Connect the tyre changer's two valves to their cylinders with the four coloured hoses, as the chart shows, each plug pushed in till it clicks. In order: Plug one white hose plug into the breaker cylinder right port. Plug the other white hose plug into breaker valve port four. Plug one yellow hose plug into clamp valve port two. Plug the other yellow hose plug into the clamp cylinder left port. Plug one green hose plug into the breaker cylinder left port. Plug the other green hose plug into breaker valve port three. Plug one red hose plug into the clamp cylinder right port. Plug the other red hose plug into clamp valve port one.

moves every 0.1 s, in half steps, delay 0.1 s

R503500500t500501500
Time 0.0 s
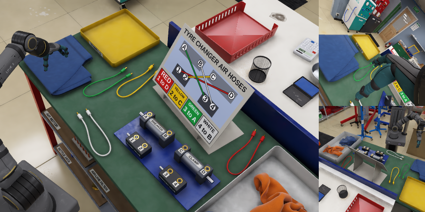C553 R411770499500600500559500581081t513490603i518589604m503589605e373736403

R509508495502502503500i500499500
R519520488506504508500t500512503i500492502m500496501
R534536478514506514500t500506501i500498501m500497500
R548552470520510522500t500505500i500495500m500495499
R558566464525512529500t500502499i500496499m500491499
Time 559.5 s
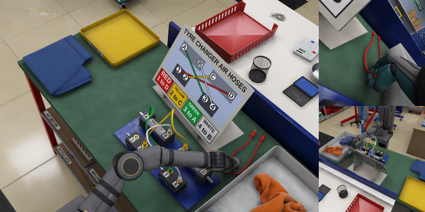C553 R583832416502600496586500552000t514530591i516545592m506536555e486767386

R497452500
R497436500m500501499
R496424498
R496420498
R493418498e493468491
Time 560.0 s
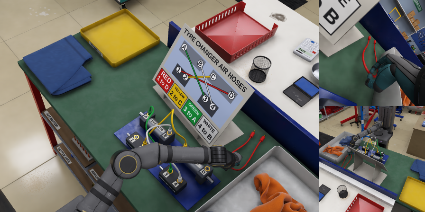C553 R582822416502600497586500552000t514530591i516545592m506538553e484763385

R493418498
R493418498
R493418498
R493418498
R493418498
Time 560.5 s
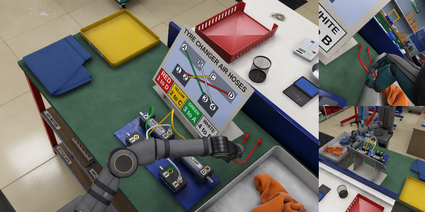C553 R581808416502600496586500552000t514530591i516545592m506538553e483758384

R491418495e499472486
R491418495
R489420493
R490420490
R489420489
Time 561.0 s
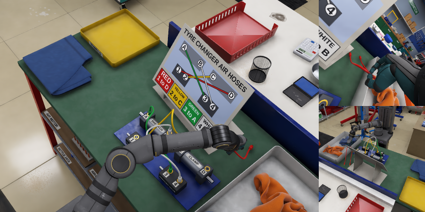C553 R579792416502600497586500552000t515530591i516545592m506538553e482753381

R486418488
R483418485
R480420485e498470481
R478422482
R475424481
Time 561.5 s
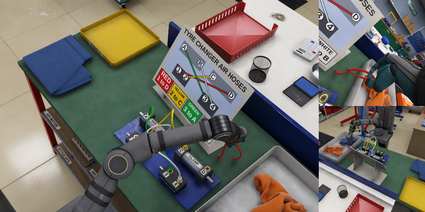C553 R576776413502600497586500552000t515530591i516545592m506538553e481749378

R474422480
R474422480
R473424478
R473426478
R474436480
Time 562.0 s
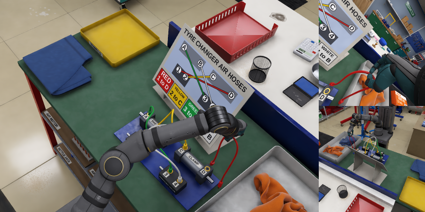C553 R571760410502600497586500552000t515530591i516545592m506538553e479743374

R478448485
R483464488
hold
hold
hold
